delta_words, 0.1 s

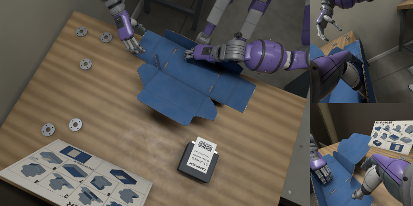R -58 859 527, 57 82 -2, -4 1 -100, 80, tips 15 0 125, 21 94 126, 4 94 126, -12 95 122. L 194 968 503, 5 99 13, 94 0 -34, 96, tips 15 12 123, 21 -106 124, 4 -106 125, -13 -107 122. Base. Camera 1792, -1 96 29, 100 1 0

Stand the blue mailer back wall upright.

R right 0t500500500i500500500m500500500r500500500 L right 0t500500500i500500500m500500500r500500500 B497498502
